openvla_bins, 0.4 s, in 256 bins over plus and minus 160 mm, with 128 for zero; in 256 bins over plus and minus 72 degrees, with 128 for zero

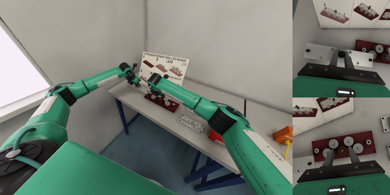R 109 -15 746, 28 39 88, 80 41 -44, 47. L -72 -106 820, 30 37 88, 80 41 -44, 21. Base. Camera 579, 0 -73 -68

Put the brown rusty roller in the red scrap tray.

129 144 143 128 127 128 110 128 128 128 128 128 128 1 128 128 128
